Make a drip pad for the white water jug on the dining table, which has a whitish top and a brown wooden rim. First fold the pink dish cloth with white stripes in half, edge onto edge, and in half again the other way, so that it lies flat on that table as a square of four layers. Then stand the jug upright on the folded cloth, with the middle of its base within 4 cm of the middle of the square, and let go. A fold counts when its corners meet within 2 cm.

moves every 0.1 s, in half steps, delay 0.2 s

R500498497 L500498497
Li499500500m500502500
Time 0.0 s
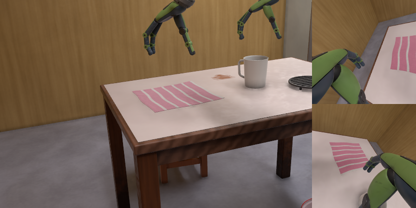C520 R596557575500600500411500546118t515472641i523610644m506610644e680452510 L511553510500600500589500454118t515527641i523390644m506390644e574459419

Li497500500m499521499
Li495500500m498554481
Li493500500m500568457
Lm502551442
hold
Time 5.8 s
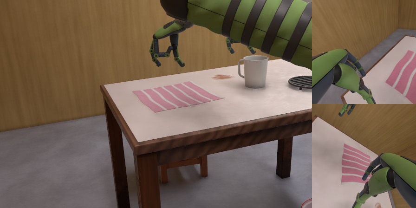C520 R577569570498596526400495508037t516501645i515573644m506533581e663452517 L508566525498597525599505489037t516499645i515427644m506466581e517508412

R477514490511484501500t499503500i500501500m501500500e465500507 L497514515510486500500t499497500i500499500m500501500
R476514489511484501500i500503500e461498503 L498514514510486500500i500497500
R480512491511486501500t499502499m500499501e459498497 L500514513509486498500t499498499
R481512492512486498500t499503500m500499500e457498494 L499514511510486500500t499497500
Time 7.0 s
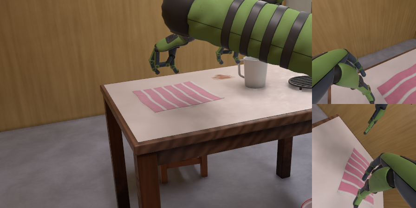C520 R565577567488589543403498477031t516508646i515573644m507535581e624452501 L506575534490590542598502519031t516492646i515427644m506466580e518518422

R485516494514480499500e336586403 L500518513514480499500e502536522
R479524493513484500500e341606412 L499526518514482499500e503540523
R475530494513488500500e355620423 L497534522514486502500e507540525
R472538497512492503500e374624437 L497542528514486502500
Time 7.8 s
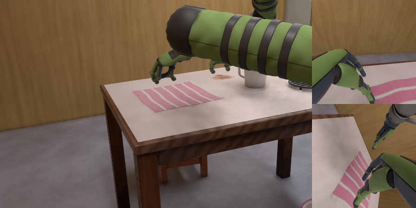C520 R556587567479581555408503461031t516508646i515573644m507535581e573490472 L504587544480581555592496539031t516492646i515427644m506466580e521531431

R486572511512500506500e444636483 L496572524512500506500
R493558511509500505500e459616487 L497558515511500507500
R498540507508500504500e475584491 L499540508508500504500
Re488548494
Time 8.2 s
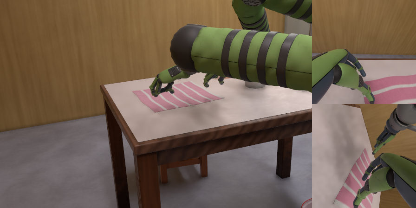C520 R552601569477576561408504461031t516508646i515573644m507535581e562515468 L503602550477576561592497539031t516492646i515427644m506466580e522540434

R500506500
hold
hold
hold
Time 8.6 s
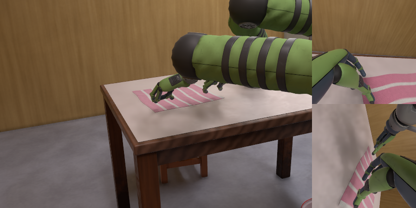C520 R551605570476574563408503461031t516508646i515573644m507535581e560521468 L502605551477574563592497539031t516492646i515427644m506466580e522542434

hold
R502496499 L500496497
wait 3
R500512497e495532497 L500510500
R499526498e489562489 L501524502501500502500
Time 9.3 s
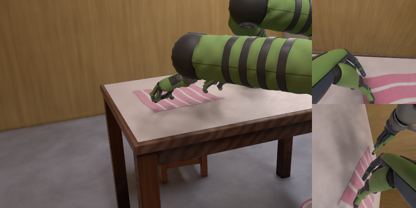C520 R551605570476574563408504461031t516508646i515573644m507535581e560520468 L502605550477574563592497539031t516492646i515427644m506466580e522542434

R499536498e488574492 L502534503500500503500
R498532501500498500500e489564493 L504534502
R500526500e493552498 L503526500
R499518498e496544495 L502518499
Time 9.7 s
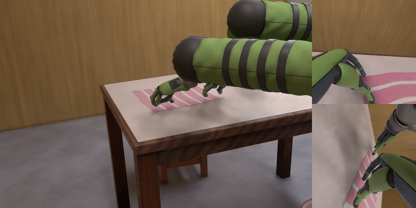C520 R551610570476574563408504461031t516508646i515573644m507535581e558531466 L502610551476574562592498539031t516492646i515427644m506466580e523545435

R500510497e498530494 L500508500
hold
hold
hold
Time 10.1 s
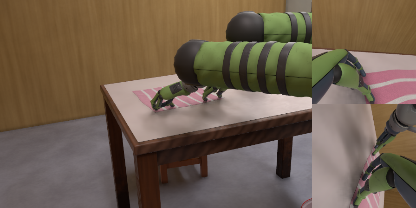C520 R551613570476574562408504460031t516508646i515573644m507535581e558537465 L502613551476574562592498539031t516492646i515427644m506466580e523547436

hold
R502500499 L502502499
R502502499 L502508499
R500504500 L502510499
R500506500 L502512499
Rt499505501i500496500m500499499 L502514499t499495501i500504500m500501499
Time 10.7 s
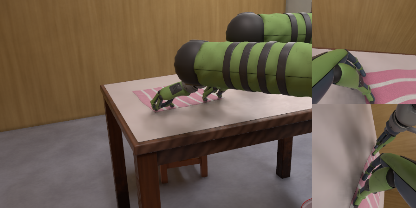C520 R551613570476574562408503460031t516508646i515573643m507535581e558537465 L502614551475574563592498539031t516492646i516428643m506466580e524547436

R502506499t500509501i501493499m500500496 L502516499t499490502i500508499m500500496
Rt500511501i501491498 Lt499487502i500511498
R503506500i501493499m500500496 L504516499m501500496
Rt501506501i500497500m500500496 Lt497491501i499504500m501500496
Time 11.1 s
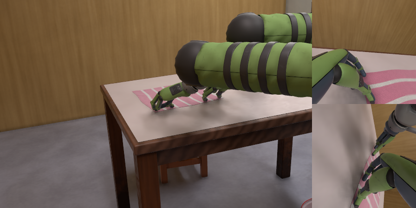C520 R550614570475574563408503460027t515510646i515569643m506536579e558537465 L502614551475574563592498539027t517490647i516432643m506466579e524547436

Lt496494500i499500501m500500496
Rt501503501i500500501m501500496 L499514498t496496500i499498502m500500496
Rt501502500i500501501m501499497 Lt496497500i499497502m500500496
Rm501498498
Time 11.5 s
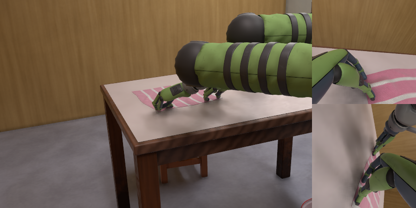C520 R551614570475574563408504460022t514514647i515565642m506537577e558537465 L503614551476574563592497539019t519486647i516439641m507465574e523547436

R501502502t501501500i500502501 Lt496498500i499495502m500501500
R503496500t501498500i500505501m500498500 Lm500501503
R502492499t501495500i500509501m500497503 Lm500501504
R498492497t500493499i500509500m500497504 Lt496498500m500501504
R492492496i500506500 Li499494502
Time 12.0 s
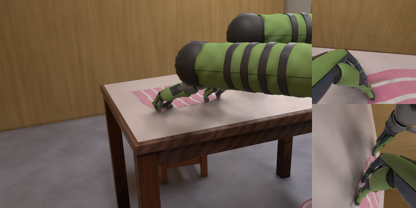C520 R551613570476574563408504460025t515512646i515568644m506536577e558537465 L502614551475574563592498539020t519487647i516439642m507466573e524547436

R490496497m500499502 Lm500500503
R490500497
R494504499 Lm500500503
R497506500
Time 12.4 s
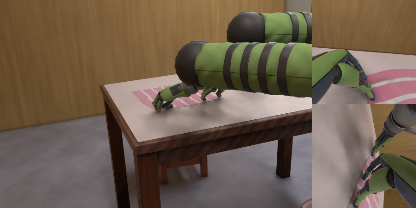C520 R549613570476574562408504460033t516506646i515575644m506534579e558536464 L502614551475574563592498539019t519487647i516439642m506466576e524547436

hold
hold
hold
R502502499 L499512498
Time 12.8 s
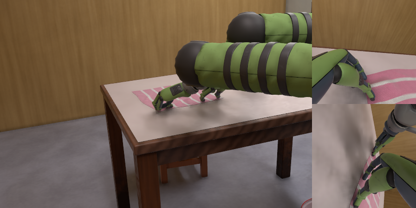C520 R549613570475574562408503460033t516506646i515575644m506534579e558537464 L502614551475574563592498539019t519487647i516439642m506466578e524547436

Lt496499500
R502504499 L499510498
hold
Rt498499500i500501501 L502508499
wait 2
L500510497
Rt499501500i501502501
hold
Ri501503500
Ri501499500 Lt497497500i500496501m500501502
R496504498t500505500i501495500 L504510499t497488501i500504499m500501500
R492504496 L510510503t498476500i501515495m500500497
R487504493i500495500 L514510504t498464499i502525490m500500496
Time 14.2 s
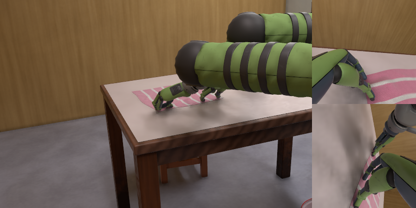C520 R549614569475574562408503460033t515506646i515574644m506534579e558537464 L503614551475574563592498539019t518486647i516438642m506466578e524547436

R484506492t500505500i500495500 L515510503t498466497i502523490m501500496
R483506491t500505500i500495500 L512510503t498471496i502517494m501500496
R483504491t500505500i500496500 L512510503t498472495i502518494m500500496
R484504492t500505501i500497501 L510510503t497473495i501520492m500500496
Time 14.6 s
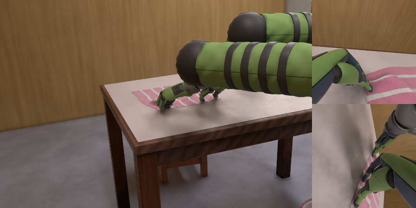C520 R546614568475574563408503460025t515510646i515566643m506534579e558536462 L505614552476574563592497539000t520467647i516452637m507465574e525547437

R484504492t500505500i500497501 L508510501t496473495i499522490m500500496
R488504494i500497501 L506510501i497523488m500499496
R492504493i500497500 Lt496472494m500499496
Rt500505500i500496500 Lt497471494i502524488
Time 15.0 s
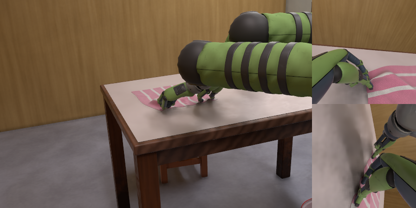C520 R543614567476574563408504460020t514512646i515559643m506535579e559536460 L506614553475574563592498539000t521464647i519451641m507465570e525547438

R498506497 Lm500499498
Rt501505500i500497500 Li502525487
Rt501505500i500496500 L503514498t498470494
R503504500 Li504525487
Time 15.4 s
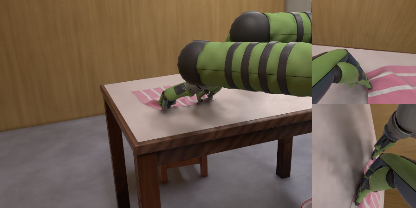C520 R542614567476574563408504460017t514513646i515555643m506535579e559536459 L506614553475573563592498539000t520464647i515452641m507464567e525547438

Ri500496500
Rt501500500i500495500
hold
Ri500495500
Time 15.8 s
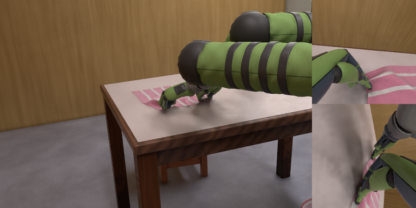C520 R542614567476574563408504460014t514515646i515552644m506535579e559536459 L506614553475573563592498539000t520464647i516452641m507464567e525547438

Ri500495500
R503506500i500495500
Ri500494500
Ri500494500
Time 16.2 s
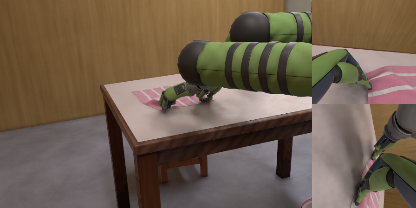C520 R542614567475574563408504460013t515513646i515547644m506535579e559536459 L506614553475573563592498539000t520464647i516452641m507464567e525547438

R503504500t501510501i502491496m500498501
Rt501524501i504481489m501499497
Rt502537499i506473482m501500496
R503504500t503536498m501500496
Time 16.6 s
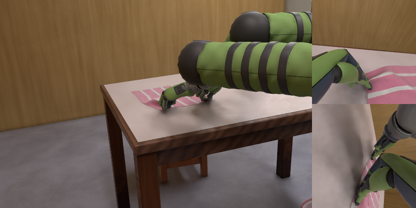C520 R542614567476574563408504460006t514516647i516538641m506535579e559536459 L506614553475573563592498539000t520464647i516452641m507464567e525547438

Rt503534498m500500496
Rt503534497i505475484m500500496
hold
Rm501500496
Rt504533497i505474484
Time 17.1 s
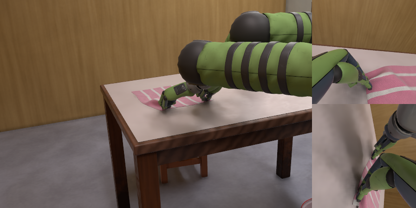C520 R542614567476574563408504460002t513521647i516538641m506538576e559536459 L506614553475573563592498539000t520464647i516452641m507464567e525547438

Rm501500496
Rt504534497i505473483
hold
hold
hold
hold
hold
hold
hold
hold
Rt504534497
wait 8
Rm500500496
hold
hold
Rm501500496
hold
R502500499497500500500 L505510496
R502490496494502499500t504534497 L508498494493500498500
R503476490493502498500 L510482487490502497500
R507456477490504497500t504532498i505474484 L515462473488502494500
